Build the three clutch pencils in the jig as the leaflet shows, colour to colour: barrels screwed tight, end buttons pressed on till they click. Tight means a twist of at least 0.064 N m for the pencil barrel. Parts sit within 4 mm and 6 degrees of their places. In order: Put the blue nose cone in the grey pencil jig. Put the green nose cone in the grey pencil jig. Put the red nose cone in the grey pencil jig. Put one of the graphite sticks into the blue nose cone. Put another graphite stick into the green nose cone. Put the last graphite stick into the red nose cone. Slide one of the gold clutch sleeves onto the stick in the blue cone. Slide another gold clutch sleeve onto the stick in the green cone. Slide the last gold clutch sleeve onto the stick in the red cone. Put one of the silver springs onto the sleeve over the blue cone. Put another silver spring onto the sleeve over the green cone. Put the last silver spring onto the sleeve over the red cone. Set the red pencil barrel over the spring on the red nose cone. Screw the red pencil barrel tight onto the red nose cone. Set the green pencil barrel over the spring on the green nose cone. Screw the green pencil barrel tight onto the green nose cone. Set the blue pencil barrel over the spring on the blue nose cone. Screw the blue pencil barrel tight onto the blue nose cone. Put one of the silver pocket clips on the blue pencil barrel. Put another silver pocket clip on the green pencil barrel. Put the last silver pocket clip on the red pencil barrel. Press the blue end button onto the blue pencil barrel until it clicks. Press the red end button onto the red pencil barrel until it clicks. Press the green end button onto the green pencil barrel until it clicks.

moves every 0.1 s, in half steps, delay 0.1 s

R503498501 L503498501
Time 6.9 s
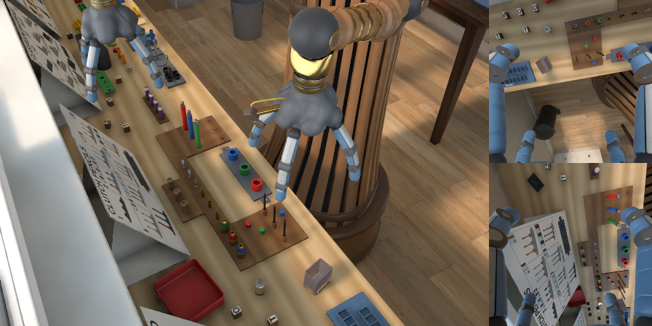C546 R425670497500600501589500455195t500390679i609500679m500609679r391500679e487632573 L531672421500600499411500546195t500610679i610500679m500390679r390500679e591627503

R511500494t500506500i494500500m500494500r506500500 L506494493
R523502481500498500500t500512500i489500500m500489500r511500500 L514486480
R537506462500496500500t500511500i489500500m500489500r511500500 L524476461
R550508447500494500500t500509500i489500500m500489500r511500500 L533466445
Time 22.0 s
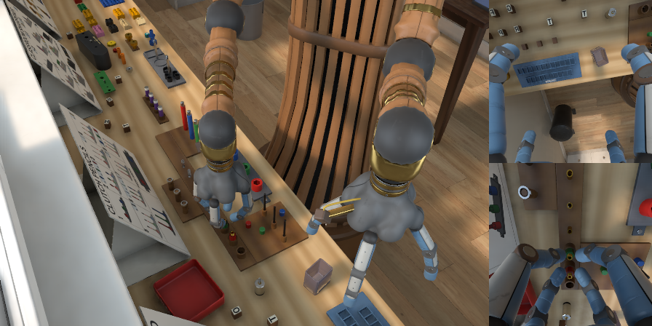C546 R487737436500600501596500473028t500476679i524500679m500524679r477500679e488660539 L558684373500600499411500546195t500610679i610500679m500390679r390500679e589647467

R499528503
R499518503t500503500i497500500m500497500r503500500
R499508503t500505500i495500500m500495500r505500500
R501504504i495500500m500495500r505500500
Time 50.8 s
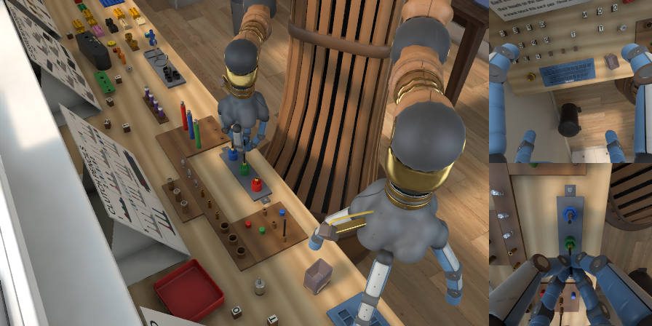C546 R500726487500600501596500473000t500491679i509500680m500511680r490500679e513674588 L555664351500600499411500546195t500610679i610500679m500390679r390500679e585624447

R499506503
R499508503
R499510503
R499510503i485501491m499483490r516502490
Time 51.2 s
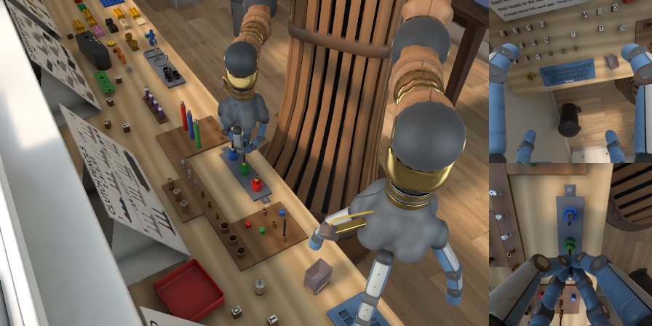C546 R500728488500600501596500473000t500491679i509500680m500511680r490500679e514674588 L555664351500600499411500546195t500610679i610500679m500390679r390500679e585624447

R499510503
R499508503
R498508501
R498510501
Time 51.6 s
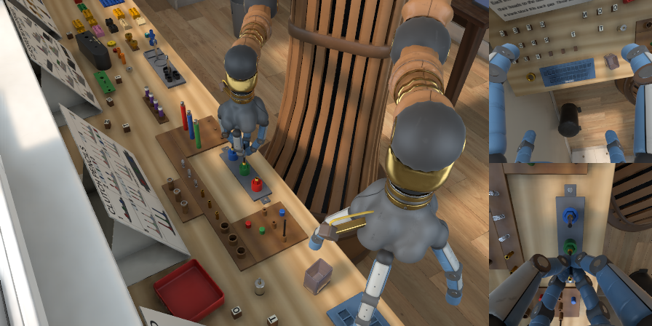C546 R499730488500600501596500473000t500491679i509500680m500511680r490500679e514674589 L555664351500600499411500546195t500610679i610500679m500390679r390500679e585624447

R499510503
R501510504
R501508502
R498504501
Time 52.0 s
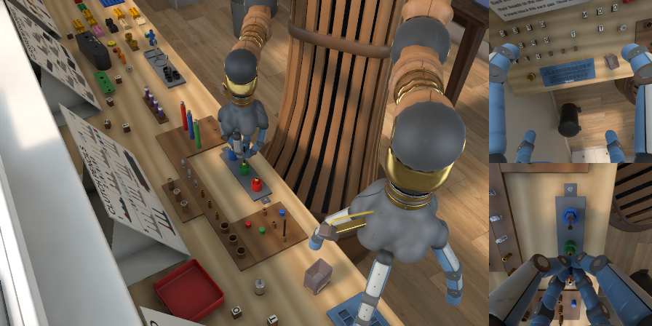C546 R499733487500600501596500473000t500491679i509500680m500511680r490500679e514674589 L555664351500600499411500546195t500610679i610500679m500390679r390500679e585624447

R498502501
hold
hold
R501504502t500505497i492500496m499491495r508500495
Rt500499500i499500500m500499500r501500500
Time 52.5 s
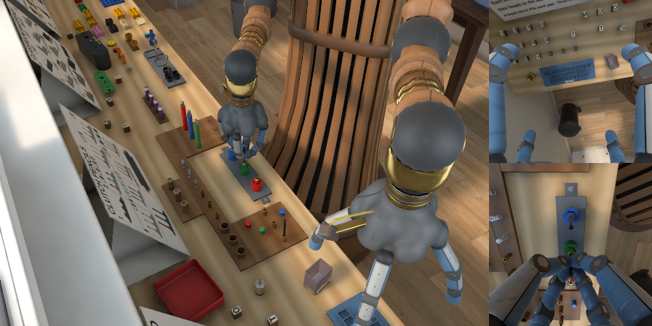C546 R499733487500600501596500473000t500491679i509500680m500511680r490500679e514674589 L555664351500600499411500546195t500610679i610500679m500390679r390500679e585623447

Ri501500500m500501500r499500500
Rt500499500i502500500m500502500r499500500
Rt500498499i502500499m500502499r498500499
R499498503t500497499i503500499m500503499r498500499
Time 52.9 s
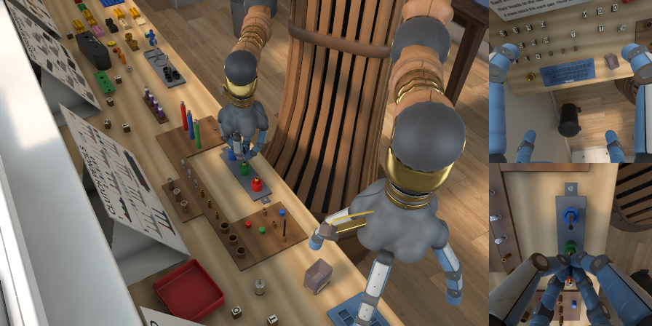C546 R499733487500600501596500473004t500489679i511500680m499513680r488500680e514674589 L555664351500600499411500546195t500610679i610500679m500390679r390500679e585623447

R499494503t500491499i509500499m500508499r491500499
R501488504t500491500i510500500r491500500
R501476504i508500500r494500500
R501464502
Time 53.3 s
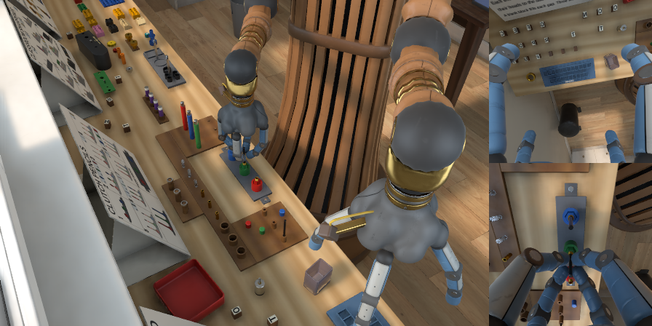C546 R499732487500600501596500473019t500481678i519500679m499519679r480500678e514674589 L555664351500600499411500546195t500610679i610500679m500390679r390500679e585624447

R498458501i501500500
R499454498
R506460487
R512468470
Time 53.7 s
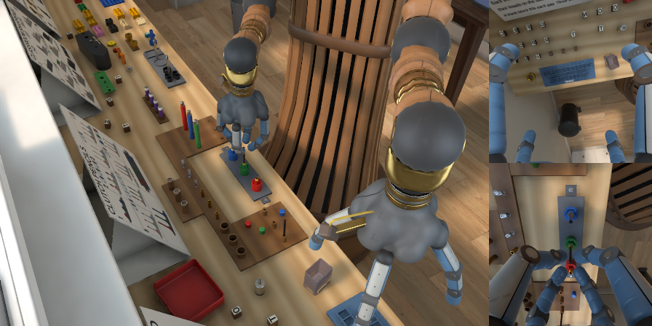C546 R499723487500600501596500473022t500479679i521500679m499521679r479500678e513674587 L555664351500600499411500546195t500610679i610500679m500390679r390500679e585624447

R522476445
R531484424
R536488414
R538492409
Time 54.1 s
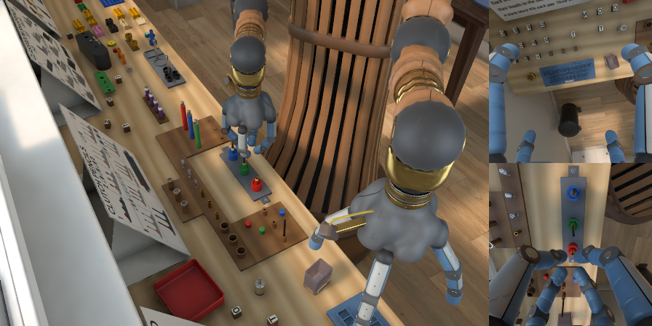C546 R504718475499600501596501473022t500479679i521500679m499521679r479500678e505673575 L555664351500600499411500546195t500610679i610500679m500390679r390500679e585624447

R538494409
R538496409
R539502406
R539508406
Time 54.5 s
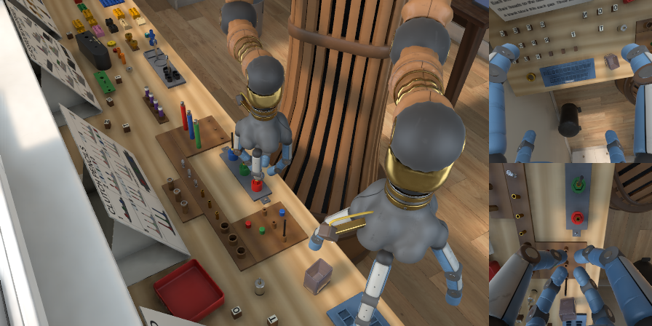C546 R512717455499600502596502473022t500479679i521500679m499521679r479500678e496668554 L555664351500600499411500546195t500610679i610500679m500390679r390500679e585624447

R537510416
R533510428
R527512441
R521512454
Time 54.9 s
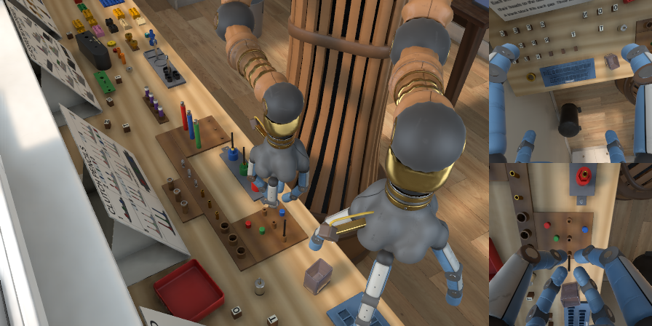C546 R521720434499600502596501473022t500479679i521500679m499521679r479500678e495657531 L555664351500600499411500546195t500610679i610500679m500390679r390500679e585624447

R515512471
R507512485
R502506495
hold
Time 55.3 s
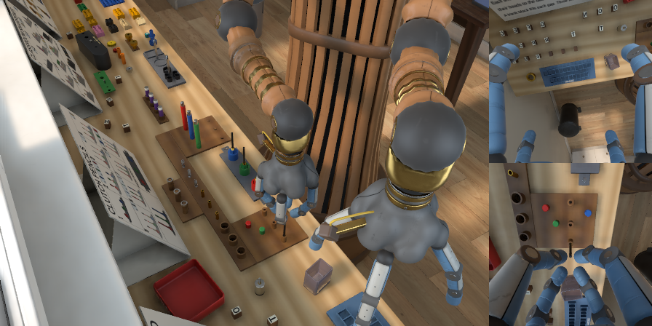C546 R524723428499600502596501473022t500479679i521500679m499521679r479500678e496654527 L555664351500600499411500546195t500610679i610500679m500390679r390500679e585624447

hold
hold
R499518503
R499536503
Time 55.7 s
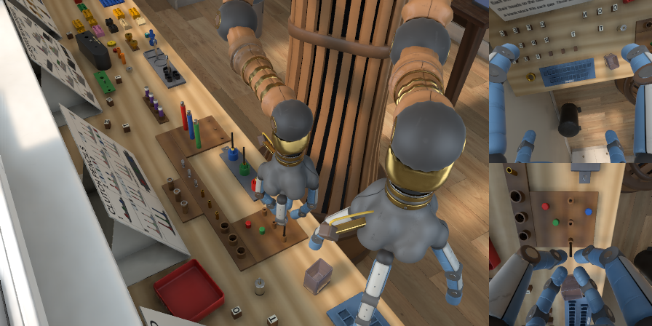C546 R524723427500600501596500473022t500479679i521500679m499521679r479500678e496654527 L555664351500600499411500546195t500610679i610500679m500390679r390500679e585624447

R500546504
R499546503
R500538504
R500524504t500502500i497500500m501497500r502500500
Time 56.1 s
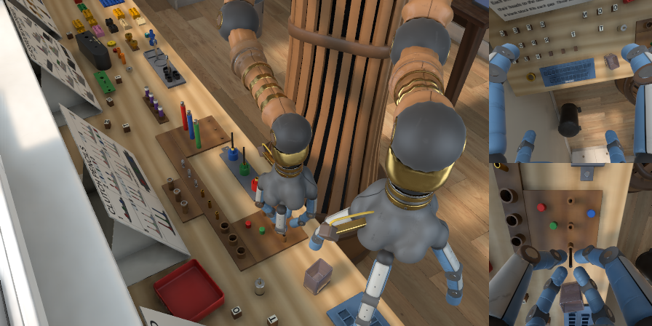C546 R524733427500600501596501473022t500479679i521500679m499521679r479500678e497654527 L555664351500600499411500546195t500610679i610500679m500390679r390500679e585624447

R501512504t500504500i495500500m501495500r504500500
R501504502t500504500i495500500
Rt500505500i494500500m500495500r504500500
Rt500504500i494500500m500494500r504500500
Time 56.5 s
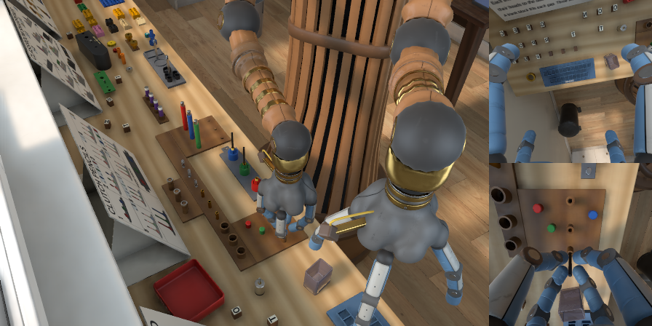C546 R524737427500600501596500473015t500483679i517500679m500517679r483500679e498654527 L555664351500600499411500546195t500610679i610500679m500390679r390500679e585624447

Rt500504500i494500500r504500500
Rt500505500i494500499m500494499r505500500
R499496503t500505500i493500499m500494499r505500500
R499492503t500505500m500493499r505500500
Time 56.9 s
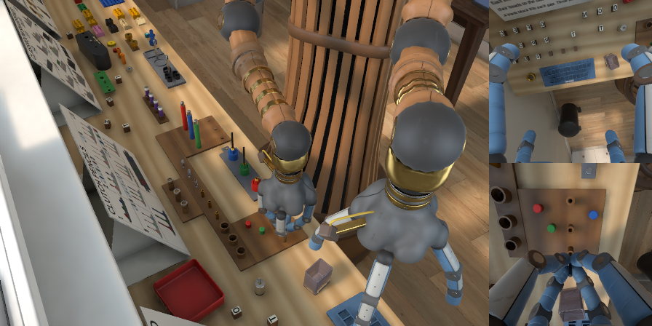C546 R524737427500600501596500473006t500487679i512500680m500513680r486500679e498654527 L555664351500600499411500546195t500610679i610500679m500390679r390500679e585624447

R499476503t500501499i498500499m500499499
R497462503t500504497i493500496m500493496r507500496
R497454503t500508495i488500492m500488492r512500492
R498452507t500511494i483500490m500484490r515500490
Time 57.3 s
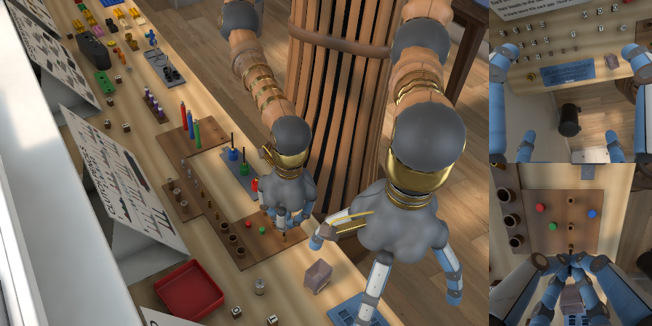C546 R524731427500600501596500473002t500489679i510500680m500511679r489500680e497655528 L555664351500600499411500546195t500610679i610500679m500390679r390500679e585624447

R493454526i484500490
R483460551
R475468576
R468476591
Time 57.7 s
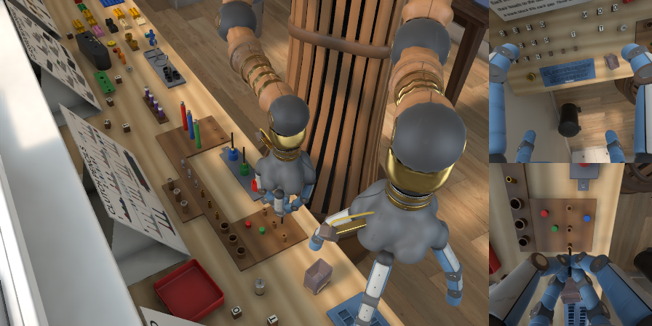C546 R522721435500600500596500473000t500490679i509500679m500510679r489500679e495661538 L555664351500600499411500546195t500610679i610500679m500390679r390500679e585624447

R463482600
R461486600
R464492597
R469500593
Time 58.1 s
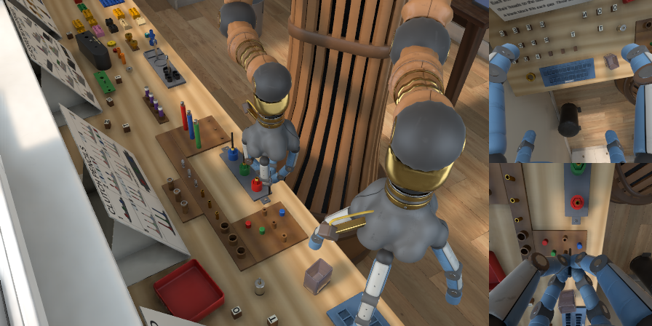C546 R515718453501600500596499473000t500490679i509500679m500510679r489500679e496668554 L555664351500600499411500546195t500610679i610500679m500390679r390500679e585624447

R474508578
R480516559
R486520537
R493520520
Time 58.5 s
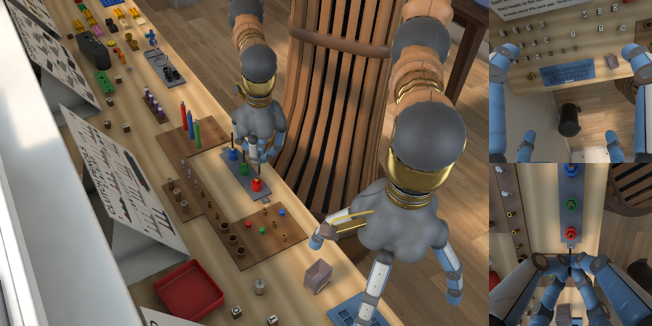C546 R509719470501600500596499473000t500490679i509500679m500510679r489500679e503673571 L555664351500600499411500546195t500610679i610500679m500390679r390500679e585624447

R497512508
R497504503
hold
hold
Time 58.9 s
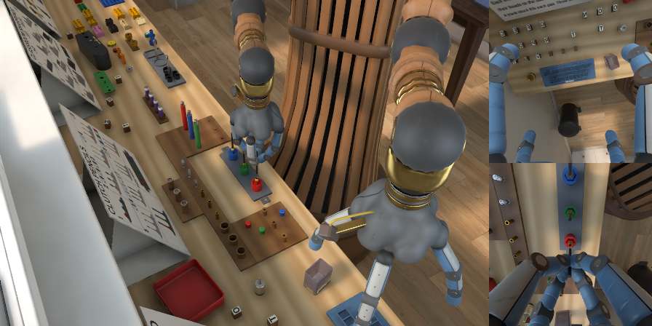C546 R508722472500600501596500473000t500490679i509500679m500510679r489500679e504673573 L555664351500600499411500546195t500610679i610500679m500390679r390500679e585624447

hold
R499502503
R499508503
R499510503
R499510503t500510494i486499491m499486491r515500490
